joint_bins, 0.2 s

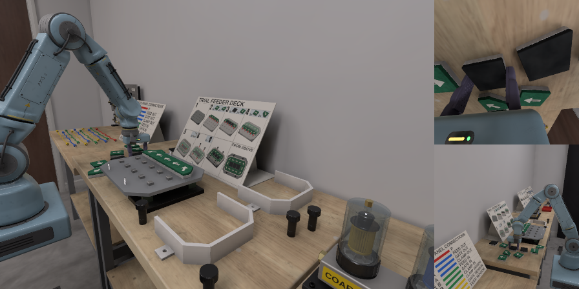R joints 0 23 13 124 -19 40 -79, 452 74 19, -1 0 -100, -100 4 1, 54. Torso joints 429. Base. Camera 115 -850 315, 64 72 -26, 75 -66 2

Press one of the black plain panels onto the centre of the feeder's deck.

132 118 130 124 128 144 121 158 128 128 128 128
